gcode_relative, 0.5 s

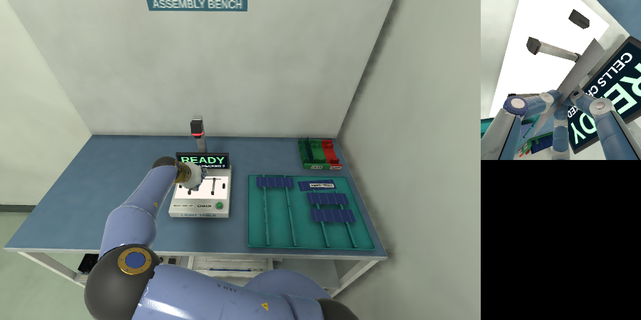R 552 306 93, 56 -18 -81, 82 -1 57, 0, tips 0 -9 146, 6 4 146, -6 4 146. Base. Head 0 46. Camera 21 151 737, 70 0 -72, 0 -100 0

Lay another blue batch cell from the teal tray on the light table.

G91 G1 X0.4 Y-0.6 Z-2.8
